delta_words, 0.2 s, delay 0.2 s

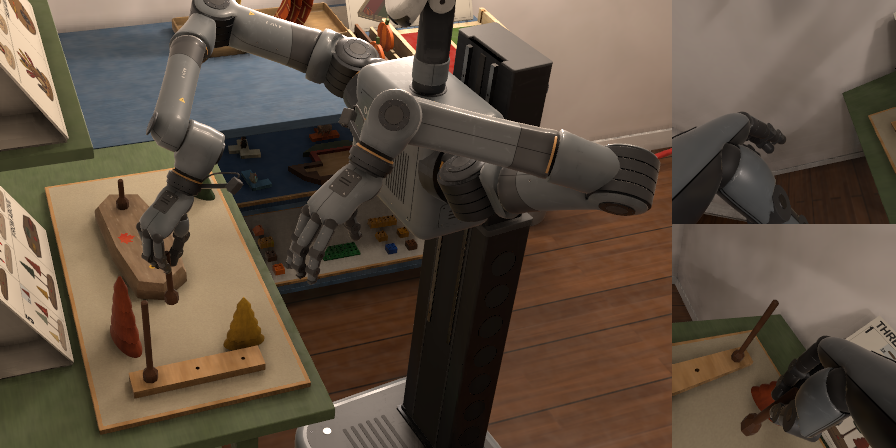R -246 1119 1380, 0 100 -1, -66 -1 -75, 1, tips 17 37 123, 24 56 125, 6 51 124, -14 42 57. L 31 880 1131, 0 100 0, 72 0 69, 96, tips 17 13 122, 29 -106 123, 6 -107 125, -18 -107 121. Camera 1297, 3 59 80, 100 -5 0

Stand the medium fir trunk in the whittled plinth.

R left 42 up 10 away 80 cw 5 close 1t502515494i499490496m500495498r500499500 L right 0 tipaway 0
